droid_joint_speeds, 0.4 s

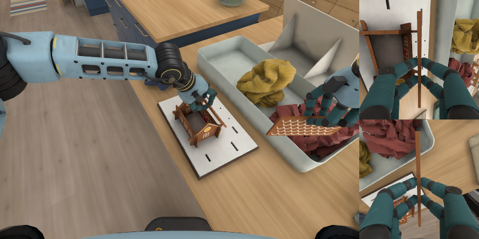R joints 93 85 -74 126 -78 105 42, 357 -333 252, -1 0 -100, -100 0 1, 0, tips 19 -8 130, 19 8 129, -19 8 129, -19 -8 129. L joints 101 20 -108 98 -92 43 17, 491 -83 161, 25 -49 -84, 36 -76 55, 0, tips 19 8 131, 19 -8 131, -19 -7 130, -19 9 130. Torso joints 731. Base. Head 0 55. Camera 126 -2 580, 57 0 -82, 0 -100 0

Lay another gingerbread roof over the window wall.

[0.00, 0.00, 0.00, 0.00, 0.00, 0.00, 0.00, 1.00, 0.000, 0.000, 0.000, 0.000, 0.000, 0.000, 0.000, 0.000, 0.000, 0.000, 0.000, 0.000, -0.03, 0.04, -0.04, 0.04, -0.10, -0.08, 0.07, 1.00, 0.000, 0.000, 0.000, 0.000, 0.000, 0.000, 0.000, 0.000, 0.000, 0.000, 0.000, 0.000, 0.000, 0.000, 0.000, 0.000, 0.00, 0.00]
